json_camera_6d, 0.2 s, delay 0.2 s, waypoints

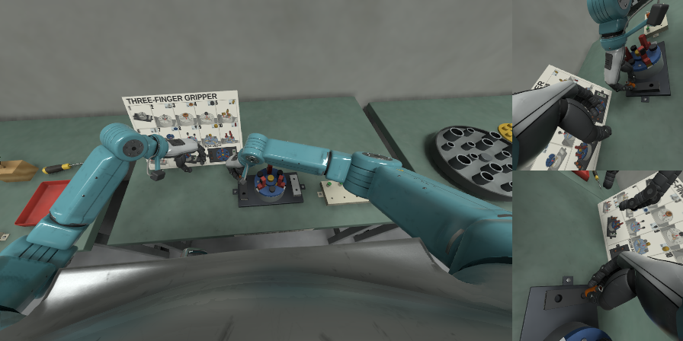R -61 25 671, 17 59 79, -81 -38 45, 8, tips 14 34 124, 24 55 125, 6 59 126. L -207 -19 575, 0 52 85, -65 65 -40, 30, tips 15 -24 124, 24 -70 125, 6 -69 125. Base. Camera 651, 0 -53 -85
{"right": {"position": [-0.061, 0.025, 0.671], "rotation": [-0.569, 0.713, -0.409, -0.805, -0.384, 0.452], "gripper": 0.008, "thumb": [0.014, 0.034, 0.124], "index": [0.024, 0.055, 0.125], "middle": [0.006, 0.059, 0.126]}, "left": {"position": [-0.207, -0.019, 0.575], "rotation": [0.762, 0.551, -0.341, -0.648, 0.649, -0.398], "gripper": 0.030, "thumb": [0.015, -0.024, 0.124], "index": [0.024, -0.070, 0.125], "middle": [0.006, -0.069, 0.125]}, "base": [0.000, 0.000, 0.000]}

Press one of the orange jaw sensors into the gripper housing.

{"right": {"position": [-0.053, 0.033, 0.671], "rotation": [-0.575, 0.712, -0.404, -0.818, -0.493, 0.296], "gripper": 0.000, "thumb": [0.014, 0.046, 0.120], "index": [0.023, 0.051, 0.124], "middle": [0.005, 0.049, 0.121]}, "left": {"position": [-0.207, -0.020, 0.576], "rotation": [0.761, 0.551, -0.341, -0.648, 0.649, -0.398], "gripper": 0.030, "thumb": [0.015, -0.024, 0.124], "index": [0.024, -0.069, 0.126], "middle": [0.006, -0.070, 0.125]}, "base": [0.000, 0.000, 0.000]}
